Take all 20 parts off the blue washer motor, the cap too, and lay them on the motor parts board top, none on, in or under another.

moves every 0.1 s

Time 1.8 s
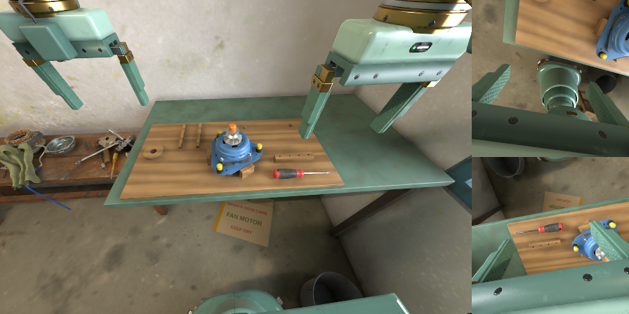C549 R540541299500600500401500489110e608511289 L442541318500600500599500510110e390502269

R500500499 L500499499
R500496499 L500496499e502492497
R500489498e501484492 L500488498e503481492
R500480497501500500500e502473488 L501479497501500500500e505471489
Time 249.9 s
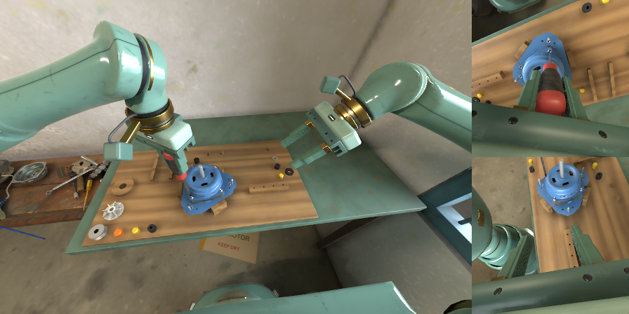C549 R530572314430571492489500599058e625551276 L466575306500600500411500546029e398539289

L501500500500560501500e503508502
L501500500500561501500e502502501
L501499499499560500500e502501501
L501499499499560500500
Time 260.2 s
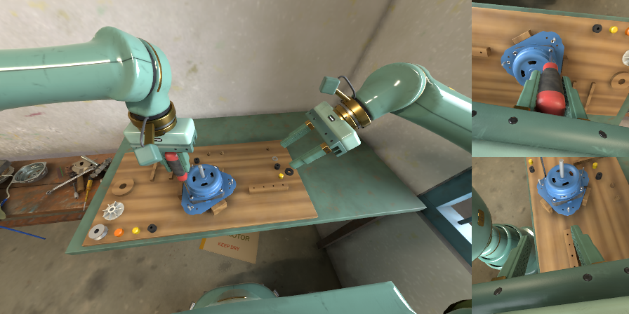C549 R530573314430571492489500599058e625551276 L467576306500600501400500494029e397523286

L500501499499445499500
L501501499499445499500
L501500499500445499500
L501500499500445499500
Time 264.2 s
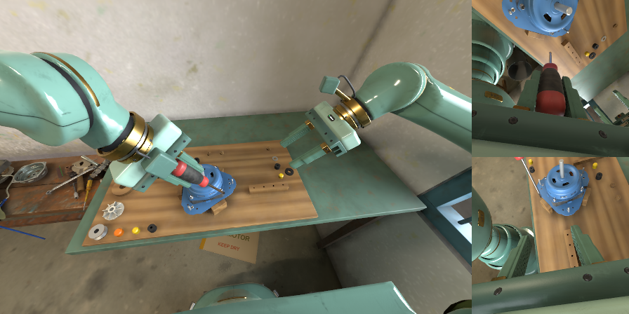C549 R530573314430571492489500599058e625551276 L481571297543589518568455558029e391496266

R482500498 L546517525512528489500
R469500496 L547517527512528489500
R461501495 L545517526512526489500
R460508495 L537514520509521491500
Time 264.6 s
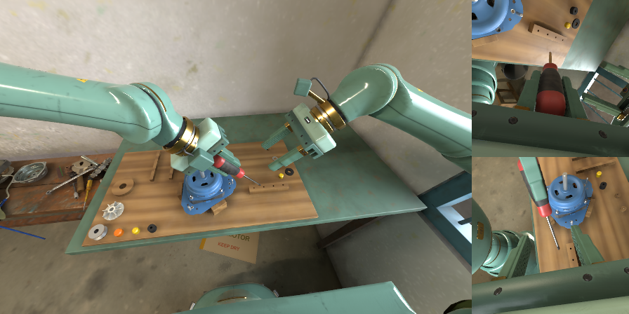C549 R518573313430571492489500599058e618554285 L498578307560579511575439524029e398513283

R464515496 L525509513506515494500
R471518495 L514504507504508497500
R478518496
R485515497
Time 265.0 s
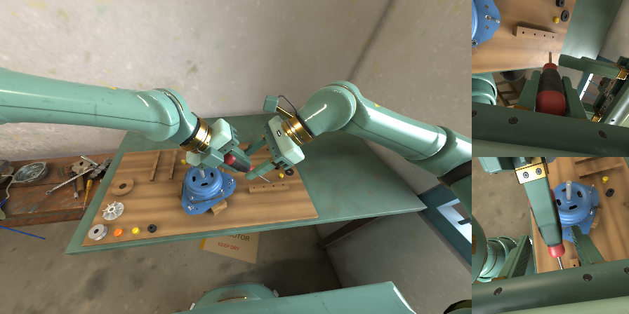C549 R505580311430571492488500599058e610559292 L505580311566575507574434510029e401521288

R490511498
R495505500
R498501500500500500460
R500500499500500500460
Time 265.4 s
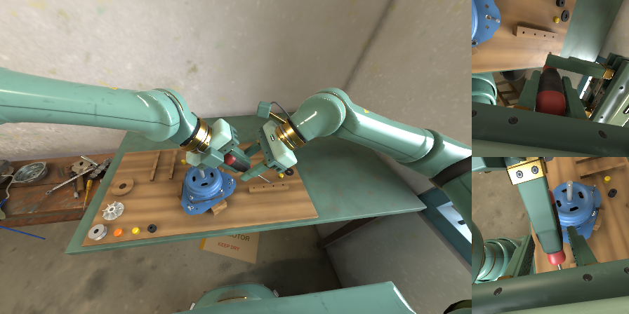C549 R502583311430571492488500599048e608561293 L505580311566575507574434510029e401520288

R500500499501500500460
R500500499500500500490
R500499498500500500490
R500499499500500500490
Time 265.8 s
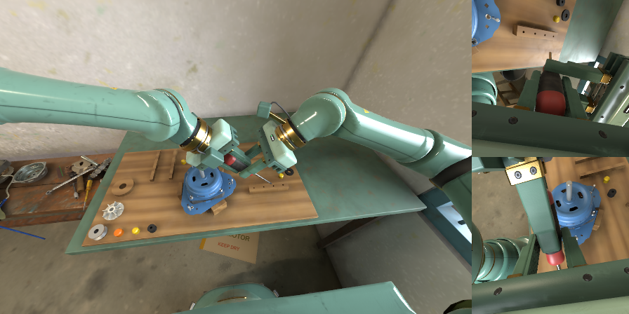C549 R502583311430571492489500599031e608561293 L505580311566575507574434510029e401521288

hold
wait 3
L500500500500500500527
hold
hold
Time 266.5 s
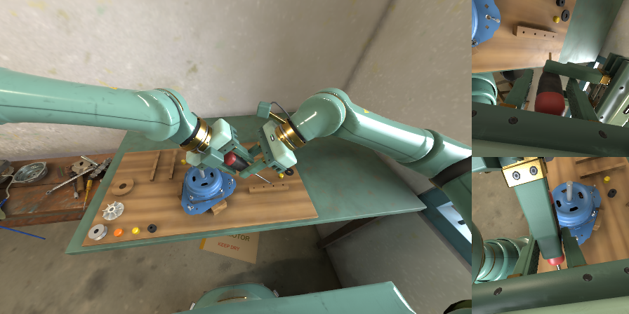C549 R502583311430571492489500599031e608561293 L505580311566575507574434510057e401521288

hold
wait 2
L496495499
L489487498
R500500499 L480477497
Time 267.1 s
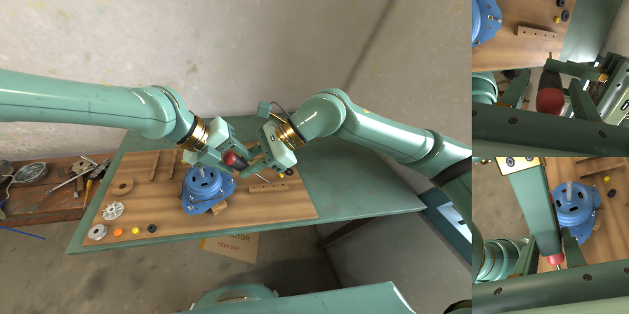C549 R502583311430570492489500599031e608561293 L503578311566575507574434510056e399520286

L472468495
R505501499 L469471494500502502464
R514503501 L470482494501506507500
R522508501500500498500 L473496494502512513500
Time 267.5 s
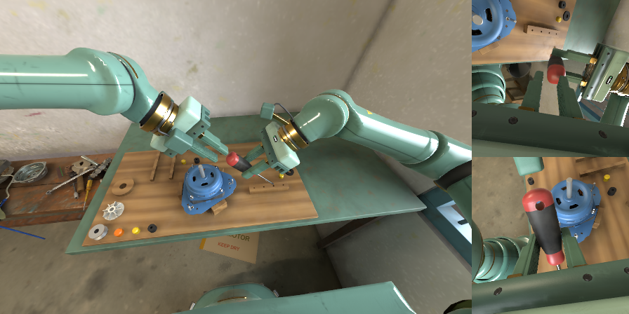C549 R505584312430571492489500599031e611561291 L491567309563577506577437506020e389517278

R526515499501500495500 L472507494504517520500
R523521496501500489500 L470515494505521525500
R517523494502500482500 L470517494505522527500e517481506
R514525493503500477500 L470518495505522527500e520481507
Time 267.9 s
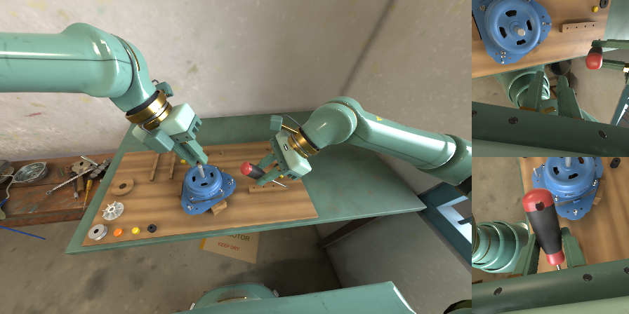C549 R514592310441580493489500599031e614559288 L478572307536593498591465479020e392511279

R513527491503500475500 L472520496505521527500e522484509
R512528490503500475500 L476525496504518523500e519492510
R513529490503500475500 L478533497503514517500
R512527491503500475500 L483541498502508510500
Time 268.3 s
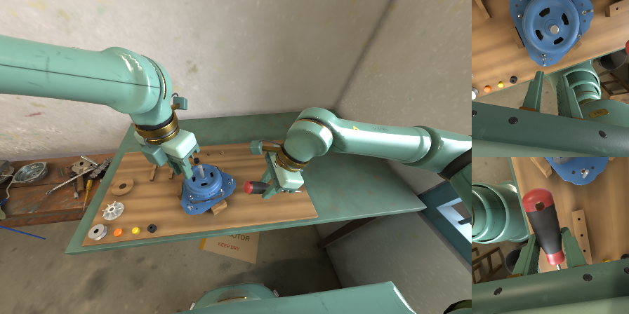C549 R520605306473596497489500599031e606555296 L468583305504600499588496454020e399509282

R511524492503500475500 L491548498501504505500
R509527494502500481500 L497545499
R506536496501500490500 L500535499
R503537497 L501521499
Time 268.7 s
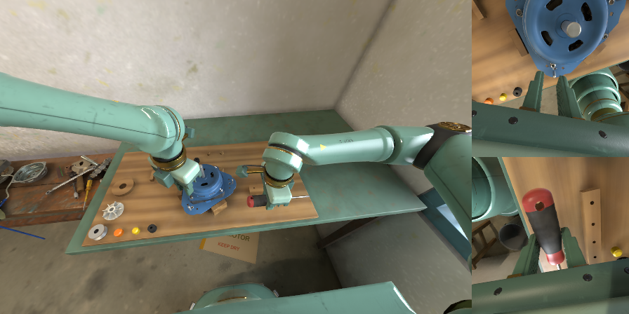C549 R524615304499600500489500599031e596556302 L465600305500600499587500450020e401519287

R501527498
R500517499
R499512499
R499508499
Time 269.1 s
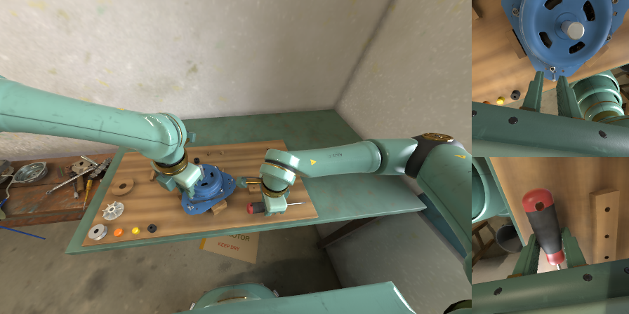C549 R524627304500600500488500599031e596561301 L465604305500600500587500450020e401520288

hold
hold
hold
R500499500500501500515 L501510500
